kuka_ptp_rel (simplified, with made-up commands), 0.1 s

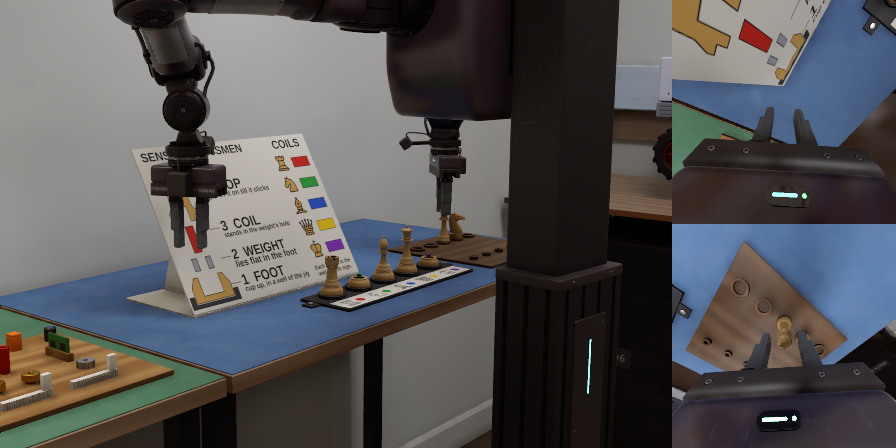R joints 90 61 -118 80 -62 5 57, 483 -428 80, 0 0 -100, 80 -60 0, 38. L joints 97 76 -118 120 -70 -9 72, 360 326 127, 0 0 -100, -87 -50 0, 28. Torso joints 812. Base. Camera -912 1190 429, 72 -67 -18, -68 -73 0

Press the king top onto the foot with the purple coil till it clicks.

R: PTP_REL {A1 0.66, A2 -0.49, A3 -1.98, A4 0.23, A5 1.42, A6 0.08, A7 1.31}
R: GRIP(0.1)
L: PTP_REL {A1 0.13, A2 0.10, A3 0.07, A4 0.11, A5 -0.18, A6 0.08, A7 0.03}
SET_torso({t1 -1.0})
